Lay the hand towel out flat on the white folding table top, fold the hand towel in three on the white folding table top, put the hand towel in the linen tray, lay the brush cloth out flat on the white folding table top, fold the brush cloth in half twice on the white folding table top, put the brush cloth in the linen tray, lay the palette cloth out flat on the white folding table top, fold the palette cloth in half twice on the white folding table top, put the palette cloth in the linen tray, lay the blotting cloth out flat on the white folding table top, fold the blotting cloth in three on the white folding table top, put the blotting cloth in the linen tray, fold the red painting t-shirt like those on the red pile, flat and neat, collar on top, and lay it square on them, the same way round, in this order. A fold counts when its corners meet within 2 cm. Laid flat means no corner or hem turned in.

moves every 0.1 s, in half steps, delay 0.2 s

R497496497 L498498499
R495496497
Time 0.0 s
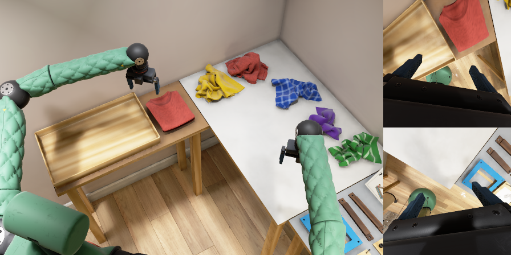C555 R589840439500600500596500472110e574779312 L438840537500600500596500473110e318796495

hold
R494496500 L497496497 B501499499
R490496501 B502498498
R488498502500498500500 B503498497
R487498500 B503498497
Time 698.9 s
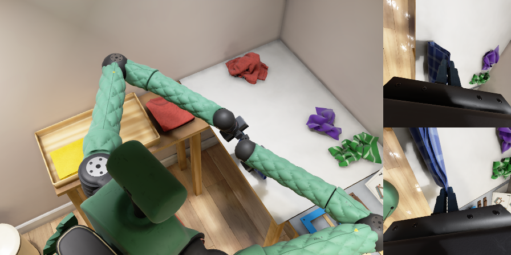C555 R563874460539590520580456542005e631815361 L544873497540589521579455541004e411806540

R506444500489500520500 L504446499491500519500
R501440498493500517500 L501442498493500517500e530466502
R494442493493500512500 L496442495494500514500
R491444492493500511500 L494438493495500512500
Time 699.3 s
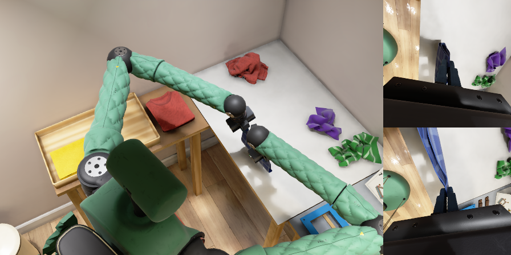C555 R566862461525596513585472544005e633809358 L546862498526596514585471544004e417798540

R489446493493500511500 L490442495495500510500
R493466496 L493464496496500507500
R498488499499500502500 L497486497
hold
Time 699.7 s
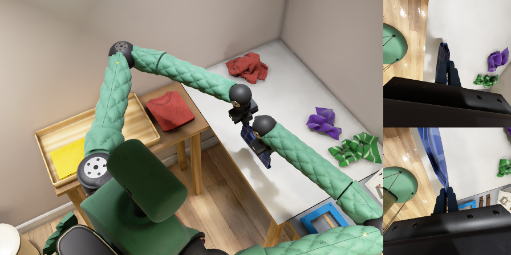C555 R565851460516598508587482545005e633805357 L545850497517598509587480545004e420791540

hold
R499498496
hold
hold
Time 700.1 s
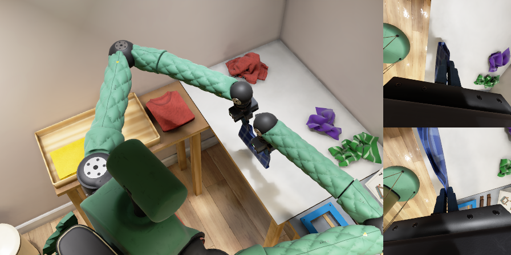C555 R564850460515599508587483545005e633804357 L545849497516598508587482545004e420790540

hold
hold
hold
hold
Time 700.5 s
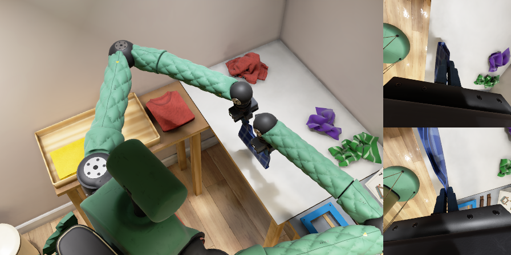C555 R564850460515599508587483545005e633804357 L545849497516598508587482545004e420790540

hold
hold
hold
hold
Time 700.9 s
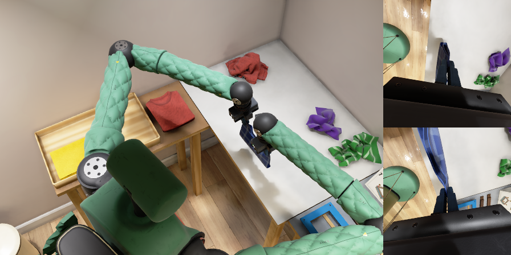C555 R564850460515599508587483545005e633804357 L545849497516598508587482545004e420790540

hold
hold
hold
hold
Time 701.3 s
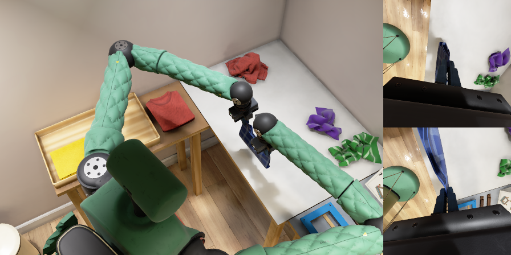C555 R564850460515599508587483545005e633804357 L545849497516598508587482545004e420790540

hold
B500500501
B500500507
B500500519
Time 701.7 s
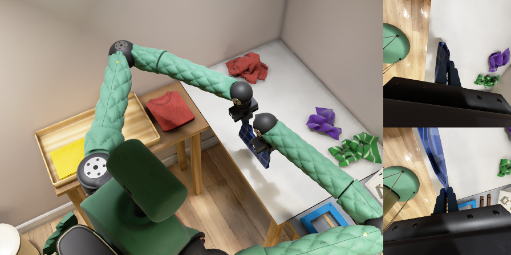C555 R564850460515599508587483545005e633804357 L545849497516598508587482545004e420790540

B500500532
B500500544
B500500553
B500500563
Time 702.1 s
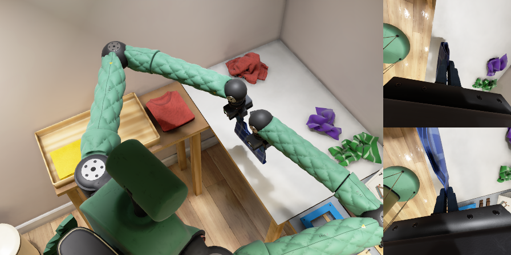C555 R559850466515599509585483550005e633804367 L537849502515598510585482550004e410790538

B500500570
B500500577
B500500578
B500500580
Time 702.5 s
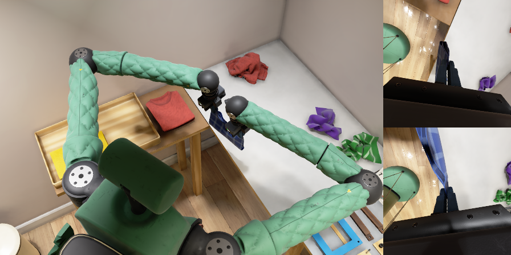C555 R536850484513599511575483564005e627804400 L509849516513598512574482564004e377790529

B500500577
B500501573
B500501565
B500500556
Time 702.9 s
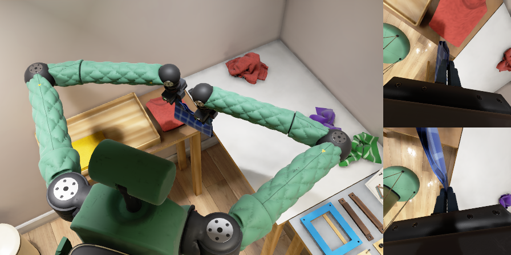C555 R503850501510599514558483580005e611804440 L470849526511598515558482579004e338790509

B500500546
B500500535
B500500522
hold
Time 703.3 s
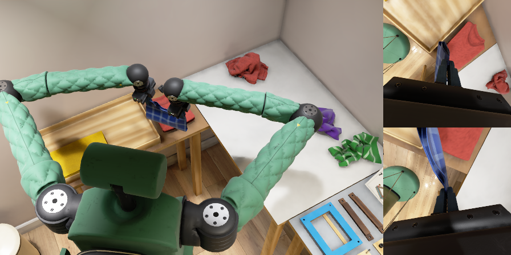C555 R477850509508599515544483588005e594804467 L440849527508598516544482588004e313790488

hold
hold
hold
hold
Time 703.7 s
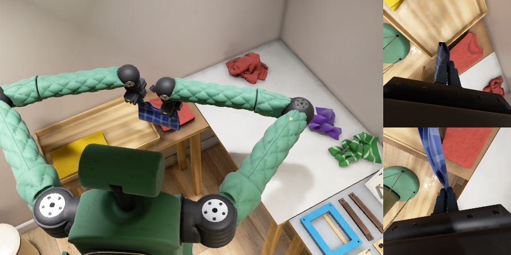C555 R471850510507599516540483590005e589804472 L433849527507598516540482590004e308790483

B500500500
hold
hold
hold
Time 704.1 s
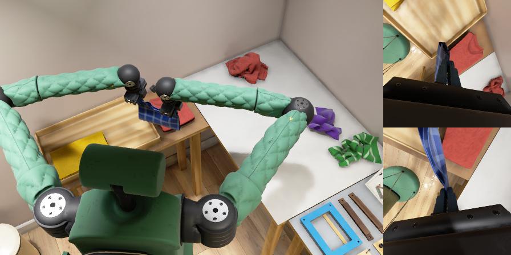C555 R470850510507599516540483590005e589804473 L433849527507598516540482590004e308790483

R478500517502488499500 L473500500502488499500
R454502535504476499500 L445502504506476500500
R438502544506470498500 L430504504506470498500
R437500546508470500500 L430504504506470498500
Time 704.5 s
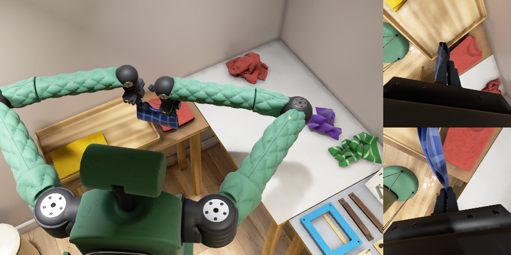C555 R467850513506598517535482592005e587804474 L429849527506598518535481592004e306790482

R437498548508470500500 L433502506506470500500
R440498545506472500500 L437502504506470500500e465504469
R443498546506470500500e448500528 L439502504506470500500
R445498546508470500500 L439502504506472500500
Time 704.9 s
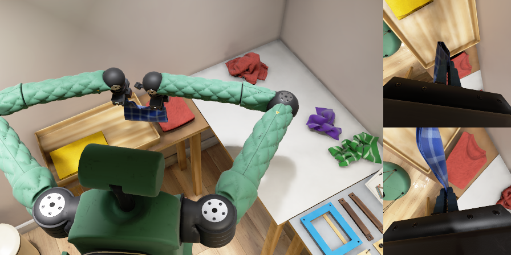C555 R454851523503598522514478596005e576804481 L414850529503597523514477596004e296792473

R445500546508472500500 L439504506506472500500
R444506548507472502500 L440510510506472500500
R444506550509472502500 L448510514509472502500
R449510551509474503500 L455512518509474502500
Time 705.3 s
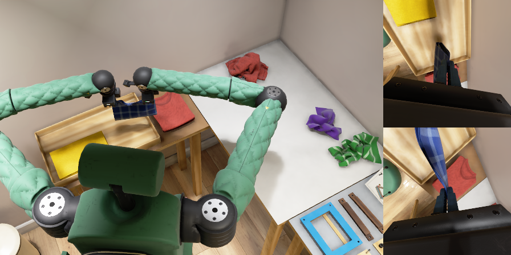C555 R441852533499596526494474596005e566804486 L401852530498596528493472596004e288792465

R447514552509476503500e453512518 L457514517509476503500
R449516551509476503500 L459516517509476503500
R446516550509476503500 L457516517509476503500
R447514547510476505500 L458516519509476503500e496506495
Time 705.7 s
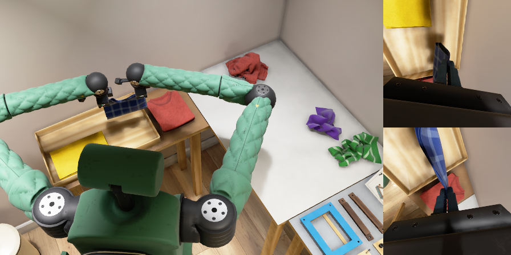C555 R429855545492595531476468592005e557805490 L390856534491594533476466591004e283794460

R450518549512476505500 L459520523509474503500
R454524549511476503500 L464524526509476503500
R463534549512484505500 L467532531512486505500
R468536545515494508500 L472534533515494508500
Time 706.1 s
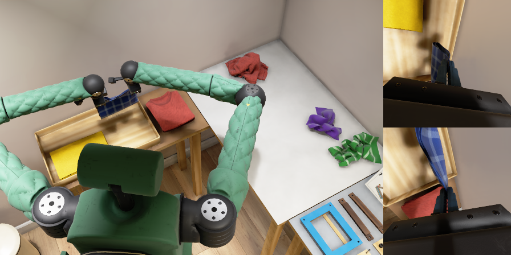C555 R418859556484592535462461584005e548807493 L381860539483592536461460583004e281795458

R483524526512500507500 L484522522
L495506506505500503500
hold
hold
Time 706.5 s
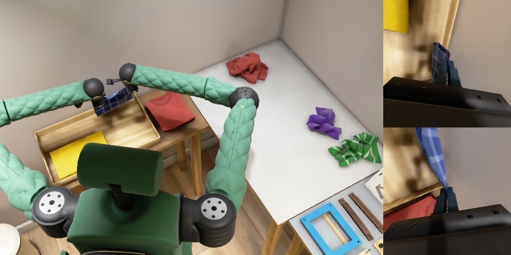C555 R412866564479589541459454579005e542813494 L376867545478588542459453578004e281799458

hold
hold
hold
R502498499
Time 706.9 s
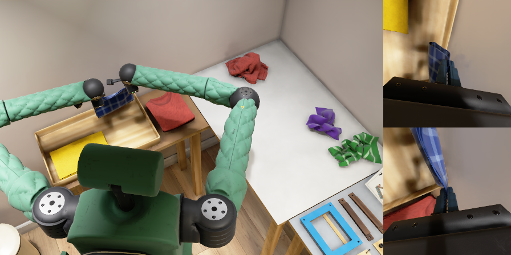C555 R412865563479588542459453578005e542813494 L376866545478588542459452578004e281799458

R502496499
hold
hold
hold
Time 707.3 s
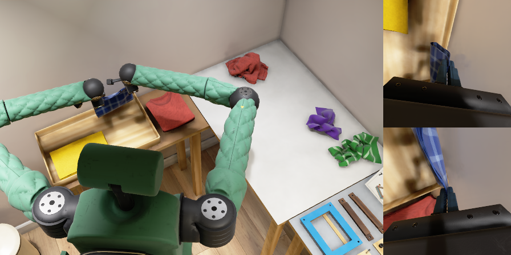C555 R412865564479588541459453579005e542813494 L376867545478588542459452578004e281799458

hold
hold
hold
hold
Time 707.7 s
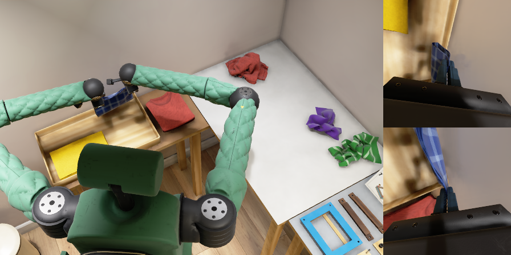C555 R412865564479588541459453579005e542813494 L376866545478588542459452578004e281799458

hold
hold
hold
hold
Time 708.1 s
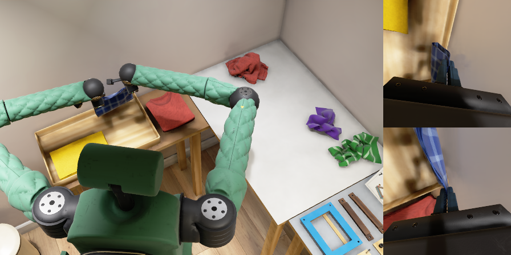C555 R412865564479588541459453579005e542813494 L376866545478588542459452578004e281799458

hold
hold
R505510490 L508506491
R510522484 L513518481
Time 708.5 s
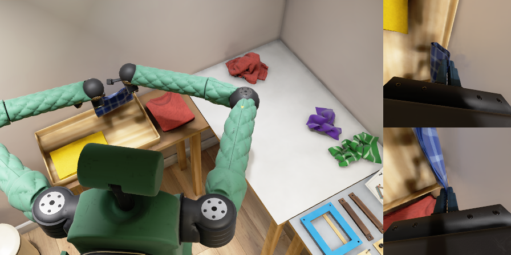C555 R412865564479588541459453579005e542813494 L376866545478588542459452578004e281799458

R515524479 L516520476
R518520476 L516516476
R517518472e511514495 L515516473
R517516472 L516516470
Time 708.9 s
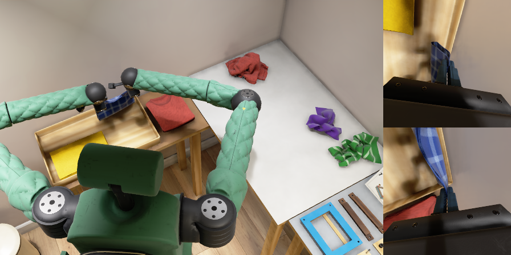C555 R414870561479588542459453578005e544815493 L378870542478588542459452578004e282800458

R516512470 L516514470
R518516470 L517514472e510506512
R516518470501500502500 L516518470502500501500
R515520473503500503500 L514518471
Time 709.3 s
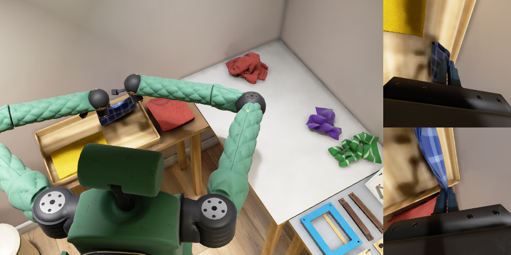C555 R417874555479588542459453578005e549817491 L381874536478588542459452578004e282802459

R513520475 L515518473502500501500
R513520475502500501500 L515520473502500501500
R513518475 L513522475
R513520473502500501500 L513522475502500501500
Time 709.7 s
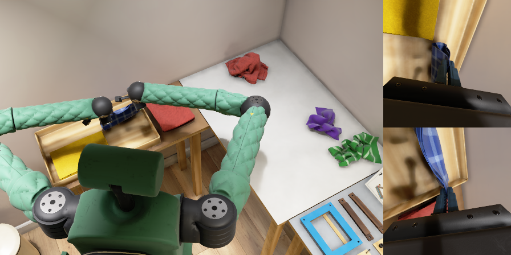C555 R420879550477587543460452578005e553821489 L384879530477587544460451577004e283804459

R513522475 L513520475
R515526475502500501500e508516493 L513522473502500501500
R514526477 L511522476
R512526478 L512524478
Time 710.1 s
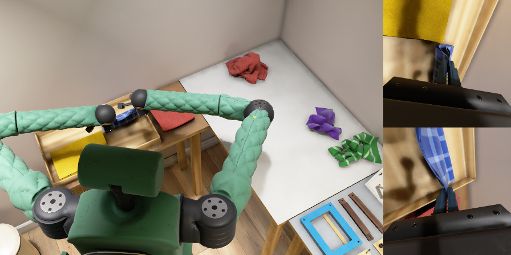C555 R423884545477587544461450577005e557824487 L387884525477586545460449576004e284807460

R511526480502500499500 L512524478
R513526479 L514526477502500501500e512514513
R514528477 L514526477
R514528477 L513524479
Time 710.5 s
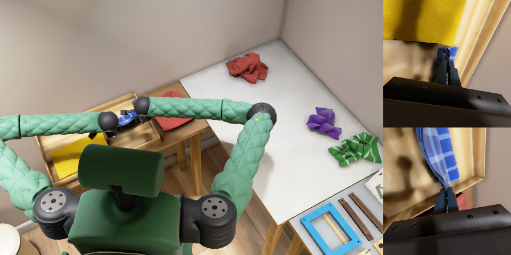C555 R425890541477586545460449577005e559827485 L389890521476586546460449576004e285811461

R513528479 L513526479
R511526480 L511530480
R509526481 L509530483
R507526483 L507528483
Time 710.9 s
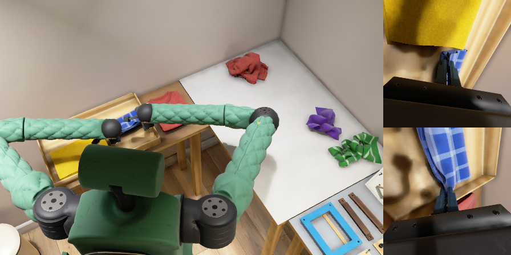C555 R428897537477586545461449577005e562831483 L392896517476585546461448576004e287814463

R505516490 L505518488
hold
hold
hold
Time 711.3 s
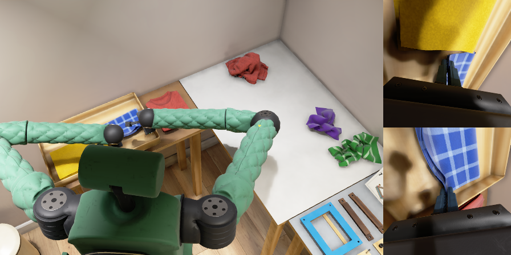C555 R429901534477586545461449576005e563835481 L393901514476585547461447575005e288817463

hold
R503496495500500500514 L501498498498500501514
R504496493 L503496497498500501513
L503496497
R503496495 L503494495
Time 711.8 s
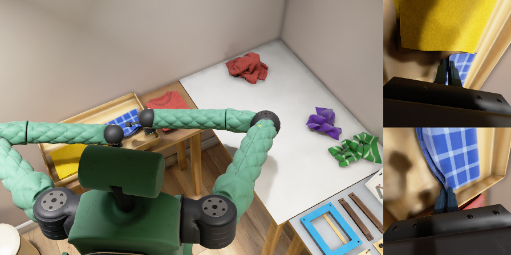C555 R429901534477586545461449576010e563835481 L393901514476585546461448576017e288817463

hold
R503494495 L503492495
R506490492 L506488492
R509484487 L509484487
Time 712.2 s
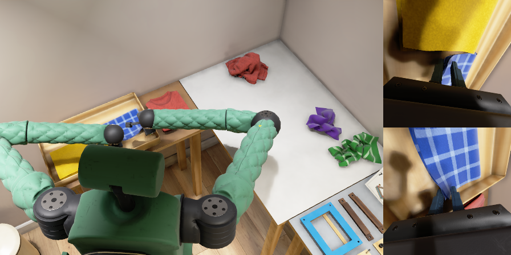C555 R429901533477586545460449576019e564835481 L393901514476585546461448576018e288817463

R511478480 L511480482
R510474478 L512474478e506492507
R512468478 L512468478
R512462478 L512462478
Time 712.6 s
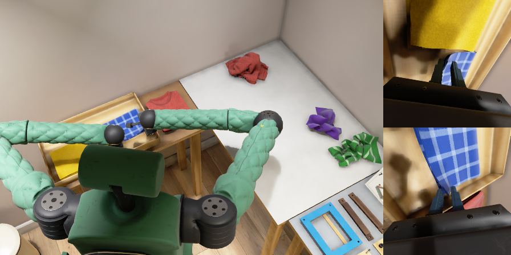C555 R431898530477586545461449576019e566834481 L394898511476585546461448576018e289817464

R511454480 L510452478
R509440483500500500504 L509438481500500500505
R507428488 L506426486e497468505
R505426490e505460509 L504426493
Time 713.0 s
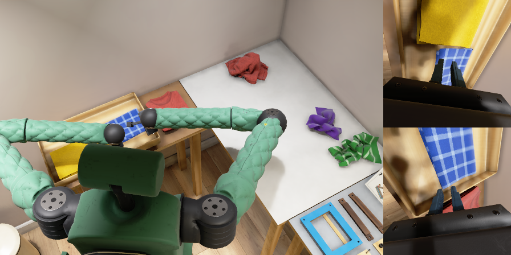C555 R433889526477586545461449576019e569830480 L396889507476585546461448576018e289814464

R503448497 L503450495
L501480498500498500497
hold
hold
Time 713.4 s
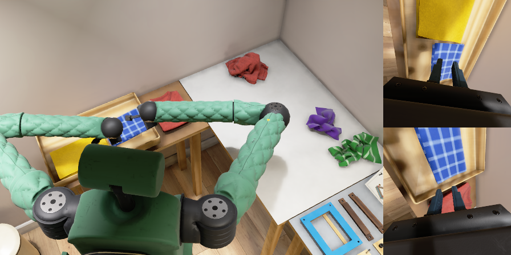C555 R433877525477586545460449576023e571822481 L397877505476585546461448576023e288807464

R501498498501500502503
L503496497
hold
R503496497500500500494
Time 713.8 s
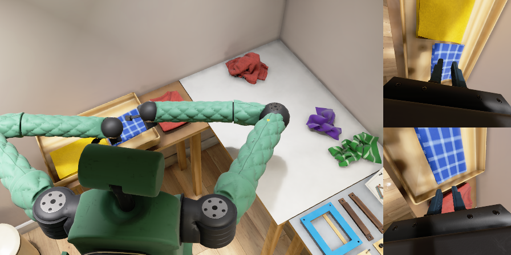C555 R433878525476586545461449576026e571822481 L397877505476586546460448576020e288807465

hold
hold
R539486492493510506503 L522488516493508498503
R577476485485520513505 L541480533487514498505
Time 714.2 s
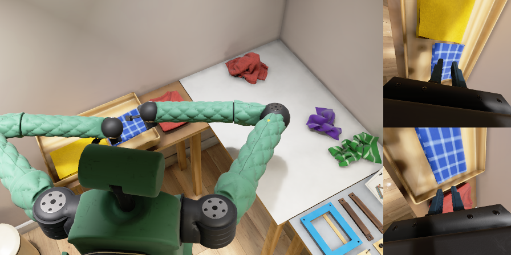C555 R433878525476586545461449576020e571822481 L397877505476586546460448576020e288807465

R599472481480524518500 L554476542482518497500
R596472479480524518504e587498441 L556476540482518497503
R594470478482524518500 L552474541482518495500
R589472477482524516500 L546476541482516495500
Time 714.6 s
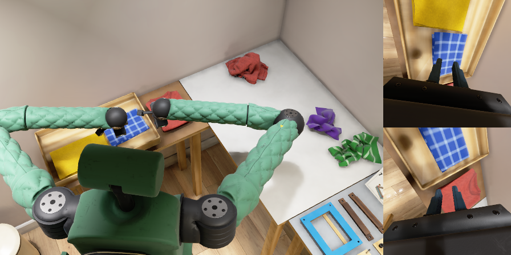C555 R449874522473588540477454586028e584823473 L405874513482590539467457584028e292805469

R589474477480524516500 L546476541482518495500
R592474481480524516504e575490429 L548474542482518495505
R590474481482524516500 L550476541484516494500
R592474481482526518503 L550478541482516497500e547494538
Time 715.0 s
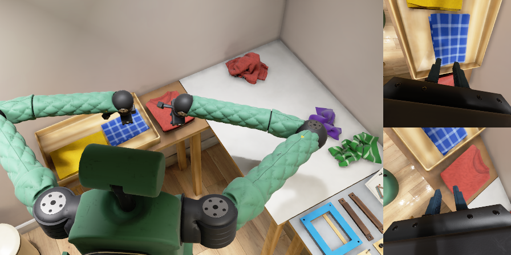C555 R468868518469589532498465594032e602821458 L415869522489595528478470593033e299802476

R592474479480524518500 L548478540482518497500
R590472479480524516500 L548478540482518495505
R588474480480524516500 L548478540484518494500
R588472482482524516505 L550474541484518494500
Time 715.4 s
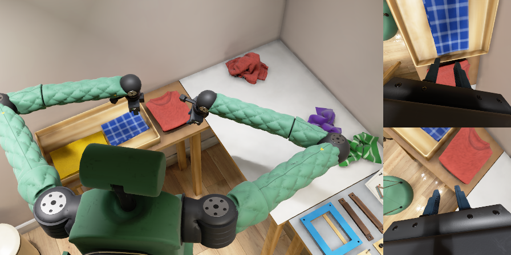C555 R488863514463589526519479596035e617817441 L426865531494598516489483598038e308800483

R588472482482524518500 L548474540482516495500
R585472483482522516500 L544476537484516496500
R553480488488514510500 L527484521491510497500
L506492507498504499505
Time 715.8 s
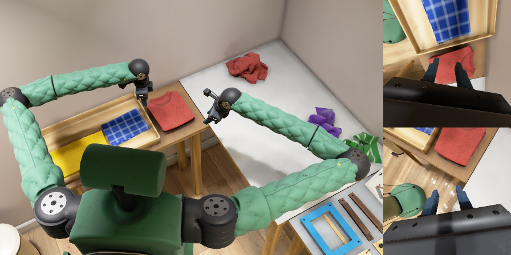C555 R508858511456587522538496592040e629814422 L437860540499600503501497600038e318800490

L494498500
hold
L499498498500500500497
R501498498
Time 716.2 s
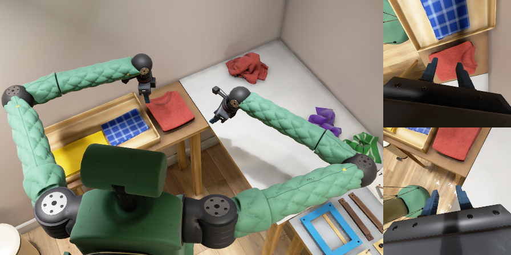C555 R512856510454587520542501591040e632812415 L439859542500600501505499600043e322799492

Re497498509
Le507500504
hold
hold
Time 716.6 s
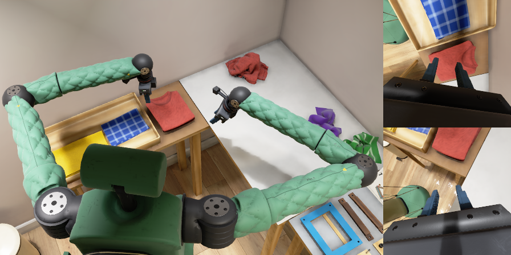C555 R512856510454586521542500591040e632812415 L439859542500600501505499600040e323800492

hold
L498496499
R498496499 L496496499
R495496497 L493496498
hold
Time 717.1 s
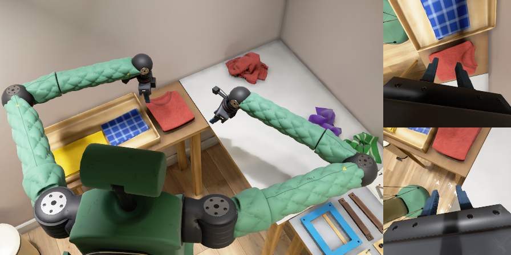C555 R512856510454587520542500591040e632811415 L439859542500600501505499600040e323799492

R495496497
hold
hold
B500500498
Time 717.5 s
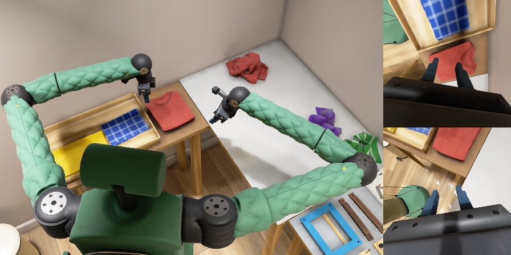C555 R511856510454587520542500591040e632811415 L438859542500600501505499600040e322799492

B501500491
B501499478
B502498465
B503497454
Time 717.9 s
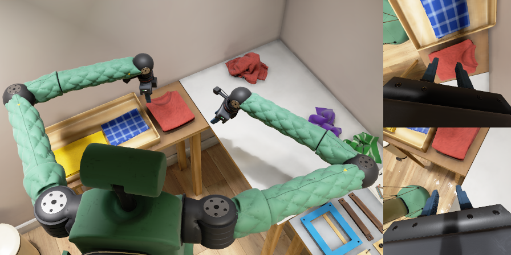C555 R514856509455587521543500590040e633811414 L442859542500600501507499600040e324799493

B503497443
B503497433
B504496428
B505496423
